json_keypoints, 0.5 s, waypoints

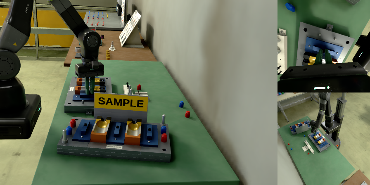R 386 55 930, 0 0 -100, -93 -36 0, 9. Base. Camera 423 -1146 1412, 13 92 -37, 99 -12 6
{"arm": {"points": [386.2, 54.5, 1049.7, 399.2, 59.8, 929.7, 372.5, 49.4, 929.7]}, "base": [0.0, 0.0, 0.000]}

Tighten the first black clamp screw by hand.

{"arm": {"points": [385.8, 54.4, 1048.6, 393.4, 47.4, 928.6, 378.7, 61.5, 928.6]}, "base": [0.2, 0.1, 0.000]}
